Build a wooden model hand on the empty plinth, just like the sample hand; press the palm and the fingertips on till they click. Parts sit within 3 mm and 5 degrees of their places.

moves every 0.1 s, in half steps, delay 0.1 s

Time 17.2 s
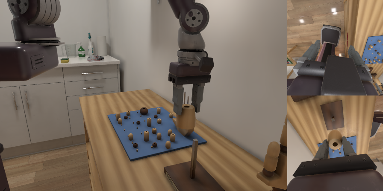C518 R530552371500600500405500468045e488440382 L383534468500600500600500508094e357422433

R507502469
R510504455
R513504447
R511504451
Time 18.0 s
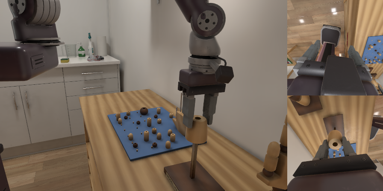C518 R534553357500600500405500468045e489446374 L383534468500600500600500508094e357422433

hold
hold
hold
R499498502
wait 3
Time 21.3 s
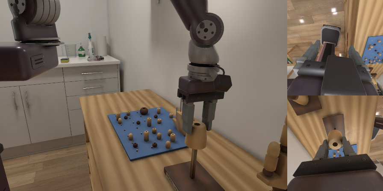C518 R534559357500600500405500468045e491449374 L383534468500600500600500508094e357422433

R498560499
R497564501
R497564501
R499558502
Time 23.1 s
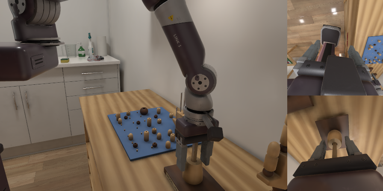C518 R534583357500600500405500468062e496468372 L383534468500600500600500508094e357422433

R497412501
R496428507
R494452518
R486480543
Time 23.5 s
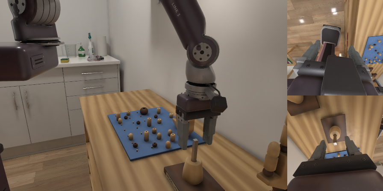C518 R534567358501600500405501468062e493455373 L383534468500600500600500508094e357422433

R477502570
R472510590
R470512598
R469514600
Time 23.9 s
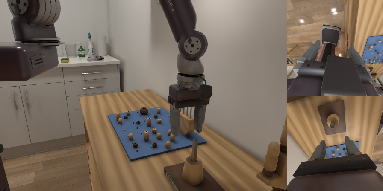C518 R530566372500600500405500468062e492450381 L383534468500600500600500508094e358422433

R469514600500500500503
R470514598
R468514597502500501494
R470514598
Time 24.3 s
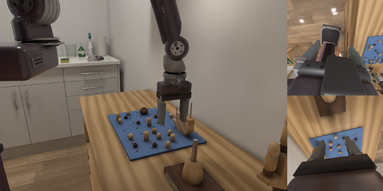C518 R523570394500600499405500468065e493449396 L383534468500600500600500508094e357422433

R469514600
R470514598
R470514598
R471514599
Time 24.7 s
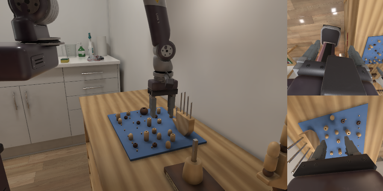C518 R517573415500600499405500468059e492450411 L383534468500600500600500508094e357422433

R470514601500500500503
R469516600
R470516598503500499494
R471514599
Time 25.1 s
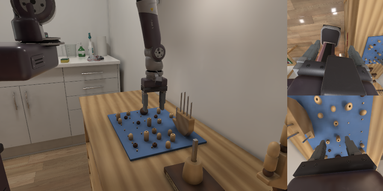C518 R511577437500600499405500469062e489454428 L383534468500600500600500508094e357422433

R472514598
R473514596
R473514593502500501500
R479512571
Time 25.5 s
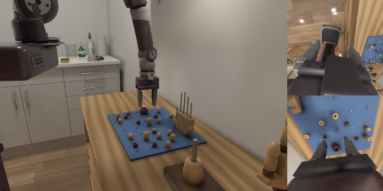C518 R505580456500600499405500469056e482459443 L383534468500600500600500508094e357422433

R485510549
R493504524
R496500507
hold
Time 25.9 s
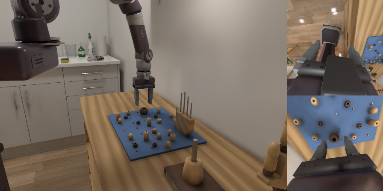C518 R501583471500600499405500469056e479463450 L383534468500600500600500508094e358422433

hold
hold
hold
hold
R500496496
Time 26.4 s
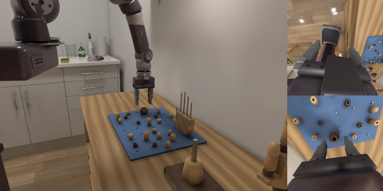C518 R501583471500600500405500469056e479463450 L383534468500600499600500508094e357422433

hold
R499498497
hold
hold
R499508502
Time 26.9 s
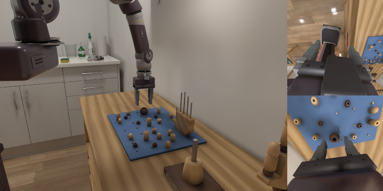C518 R501583471500600500405500469056e479463450 L383534468500600500600500508094e357422433

R500520504
R500534504
R501542503
R498538499
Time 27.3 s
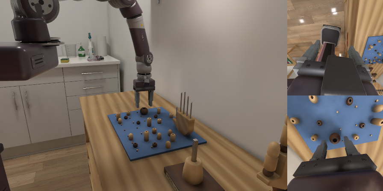C518 R502588472500600500405500469056e479467451 L383534468500600500600500508094e357422433

R498526499
R498512499
hold
hold
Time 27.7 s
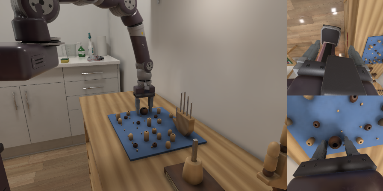C518 R502594472500600500405500469056e480474452 L383534468500600500600500508094e357422433

R498498499500500500460
R498498499500500500460
R499498497500500500460
R499496497501500498490
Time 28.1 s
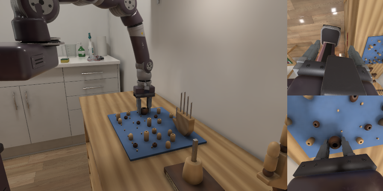C518 R502594472500600500405500469040e480474452 L383534468500600500600500508094e357422433

R498496499501500498490
R497498498500500500490
hold
hold
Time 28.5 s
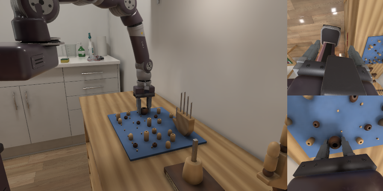C518 R501594472500600500405500469040e480474452 L383534468500600500600500508094e357422433

hold
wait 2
R499476497
R502456489
R508448463
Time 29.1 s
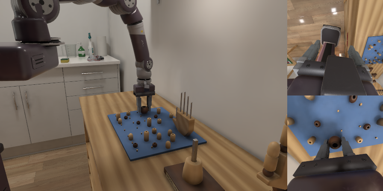C518 R502591472500600500405500469040e480472452 L383534468500600499600500508094e357422433

R515446435
R520450414
R525454403
R525460399
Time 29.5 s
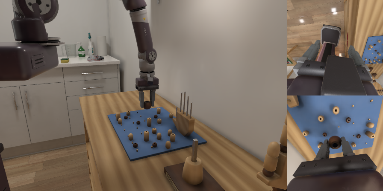C518 R506581457500600501405500469040e483460443 L383534468500600499600500508094e358422433

R527464395
R526468397
R527468395
R527470395
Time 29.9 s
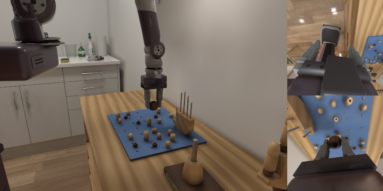C518 R512573435500600501405500469040e488452427 L383534468500600499600500508094e357422433

R527472395
R527472395
R527472395
R527474395
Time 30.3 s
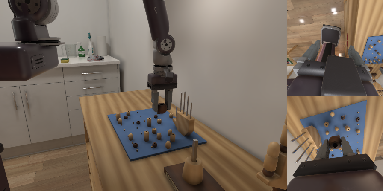C518 R518567413500600500405500469040e490446410 L383534468500600499600500508094e357422433

R527476395
R527478395500500500500
R531478393
R528480394
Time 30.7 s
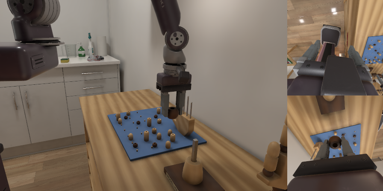C518 R525562390500600501405500469040e490444394 L383534468500600499600500508094e357422433

R528482394
R528484394
R527488400
R521498422
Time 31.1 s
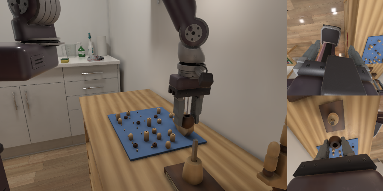C518 R531559367500600501405500469040e490446381 L383534468500600500600500508094e357422433

R514504445
R507504472
hold
hold
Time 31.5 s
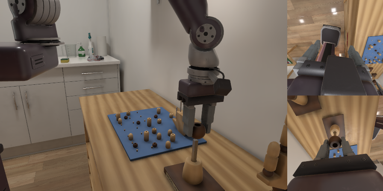C518 R534560357500600500405500469040e490450374 L383534468500600500600500508094e357422433

hold
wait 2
R498498503
hold
hold
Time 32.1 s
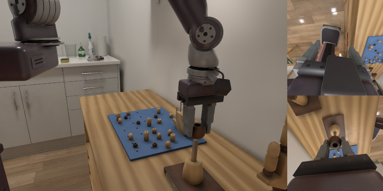C518 R534560357500600500405500469040e490450374 L383534468500600500600500508094e357422433

hold
R497500501
R497506501
R498510499
R498508499
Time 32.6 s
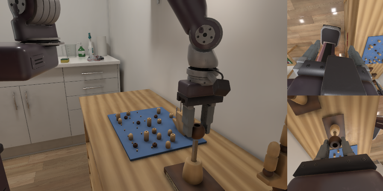C518 R534560357500600500405500469040e490451374 L383534468500600500600500508094e357422433

R499506502
R499504502
hold
R497500501
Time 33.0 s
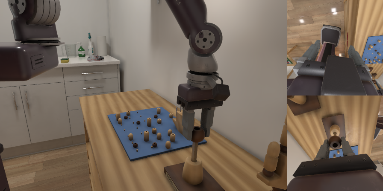C518 R534562357500600500405500469040e491452374 L383534468500600500600500508094e357422433

hold
R498500499
R499500497
hold
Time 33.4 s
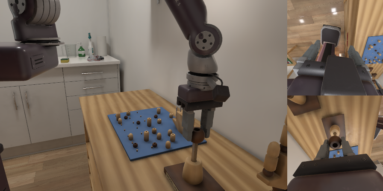C518 R534563357500600500405500469040e491453373 L383534468500600500600500508094e357422433

R497500501
hold
R498500503
hold
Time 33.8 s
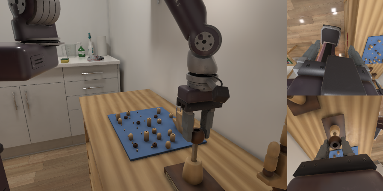C518 R534563357500600500405500469040e491453373 L383534468500600500600500508094e357422433

R497500501
R498502499
R498504499
R497504501
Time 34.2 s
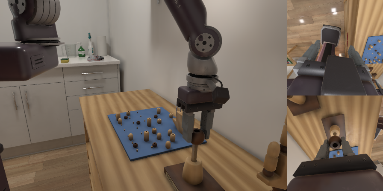C518 R534564357500600500405500469040e491453373 L383534468500600500600500508094e357422433

hold
hold
hold
R497516501
R497534501
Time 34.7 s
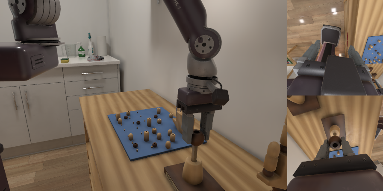C518 R534565357500600500405500469040e491454373 L383534468500600500600500508094e357422433

R498550499
R500552500
R497540501
R497522501499500497516
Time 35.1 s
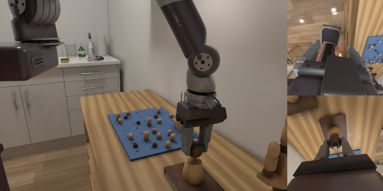C518 R534575357499600500405499469040e494462372 L383534468500600500600500508094e357422433

hold
hold
R497498501500500500500
hold
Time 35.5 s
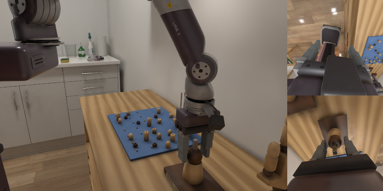C518 R534578357500600500405500469056e494464372 L383534468500600500600500508094e357422433

hold
hold
R497478501
R497454501
R499430502
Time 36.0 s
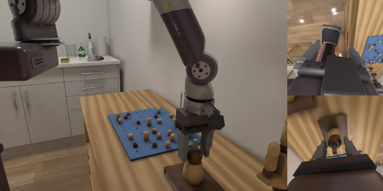C518 R534576357500600500405500469056e494463372 L383534468500600500600500508094e357422433

R499418506
R502420529
R503434553499498502495
R506450576
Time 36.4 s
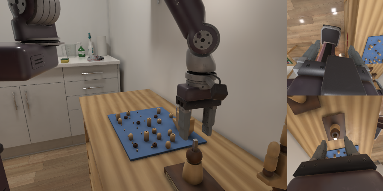C518 R534560360501600500405501469056e490450375 L383534468500600500600500508094e357422433

R508464593502498501487
R508476600502496501500
R509484603502496501487
R509488603
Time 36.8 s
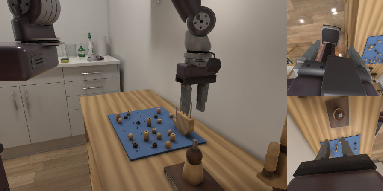C518 R536552378501600499406500467038e490443387 L383534468500600500600500508094e358422433

R508490600502498501500
R510494601
R510496601500498500500
R509496598
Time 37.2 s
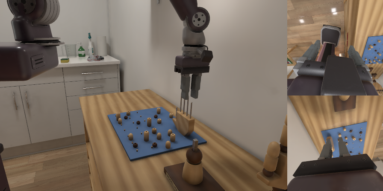C518 R538550398500600500406500465025e491442400 L383534468500600500600500508094e357422433

R508498593503498499503
R506498573503498499500
R504498549
R500500523502500501496
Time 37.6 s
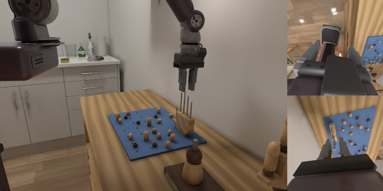C518 R541550420500600499407500464028e491444411 L383534468500600500600500508094e357422433

hold
R498498499
hold
hold
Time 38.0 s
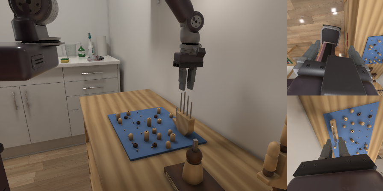C518 R541550423500600500407500464024e491445413 L383534468500600500600500508094e357422433

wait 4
R498496496
hold
hold
hold
R498512499
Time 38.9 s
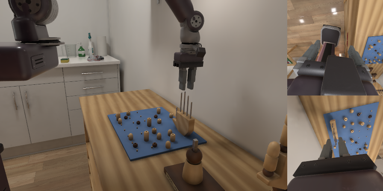C518 R541550423500600500407500464024e491445413 L383534468500600500600500508094e357422433

R499530497
R502550497
R502562497499500497500
R499568497
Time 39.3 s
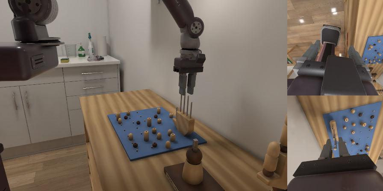C518 R541557423499600500407499464024e493450413 L383534468500600500600500508094e357422433

R497564498
R498550499
R498536499
R498518499
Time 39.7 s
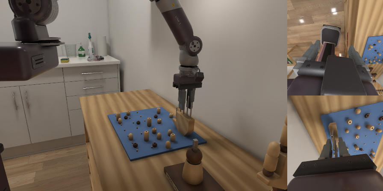C518 R541571422500600500407500464024e497460414 L383534468500600500600500508094e357422433

R497504498
hold
R498498499500500500476
hold
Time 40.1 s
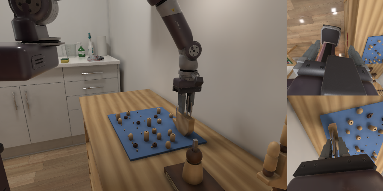C518 R541573422501600500407500464024e497462414 L383534468500600500600500508094e357422433

R498498499
hold
hold
hold
R497476498
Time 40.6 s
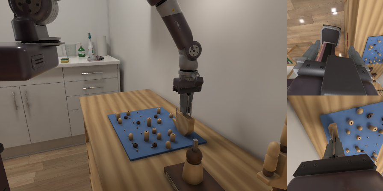C518 R542573422501600500407500464009e497462414 L383534468500600500600500508094e357422433

R498450496
R496426484
R494412464
R490416438500502500500
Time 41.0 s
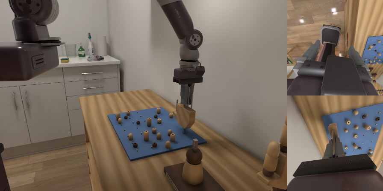C518 R541562420501600500407501464009e495454413 L383534468500600499600500508094e357422433

R491428418
R488442402
R488450395499502502500
R488456395500504500500
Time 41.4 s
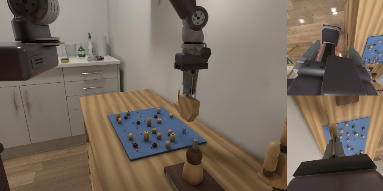C518 R539548402501600500406501465009e490442402 L383534468500600500600500508094e357422433

R488460395500504500500
R484466393
R484470390
R486476390498502499500
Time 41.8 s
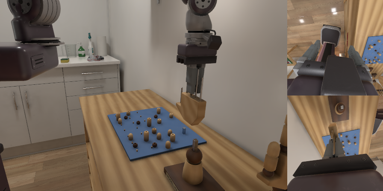C518 R536540379500600501406500467009e486436390 L383534468500600500600500508094e357422433

R488480395498504499500
R489492417
R491502444
R494504471
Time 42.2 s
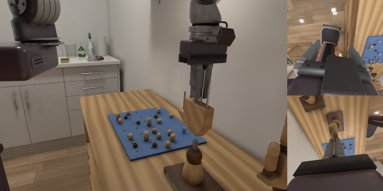C518 R534538359501600500405501468009e483436378 L383534468500600500600500508094e357422433

hold
R498498499500500500500
hold
R497496501
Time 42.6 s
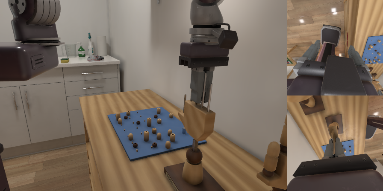C518 R534539357500600500405500468009e483437376 L383534468500600500600500508094e357422433

hold
R499502502
R499506502
R498508503
R498506503
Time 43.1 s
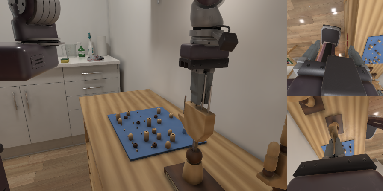C518 R534540357500600500405500468009e484438376 L383534468500600500600500508094e357422433

R498504503
R497502501
R497500501
R497500501
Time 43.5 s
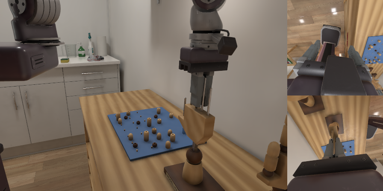C518 R534541358500600500405500468009e484438376 L383534468500600500600500508094e357422433

R498500499
hold
hold
hold
R499500502
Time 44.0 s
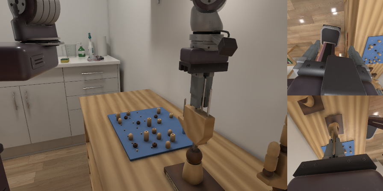C518 R534542357500600500405500468009e484439376 L383534468500600500600500508094e358422433

hold
R498498503
R498500503
R497504501
